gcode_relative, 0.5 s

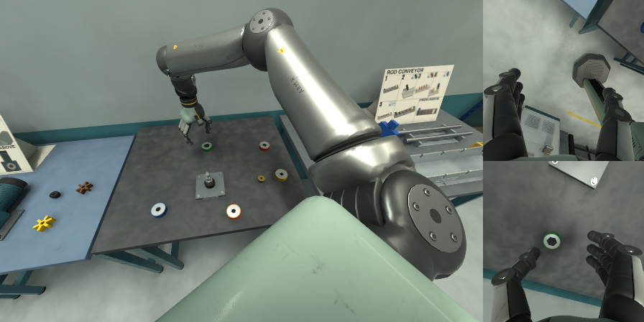R 662 -210 137, -1 0 -100, 0 100 0, 75, tips 0 -47 145, 23 46 146, 0 46 146, -23 46 146. L 344 444 354, 0 0 -100, 0 -100 0, 126, tips 0 76 145, 23 -74 147, 0 -74 147, -23 -74 147. Base. Head -36 50. Camera 116 -44 602, 52 -38 -77, -59 -81 0

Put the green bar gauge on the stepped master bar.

T1 G91 G1 X33.9 Y-35.9 Z-66.7 A0.0 B0.0 C0.0 S76.0
T2 G91 G1 X0.1 Y-0.3 Z0.1
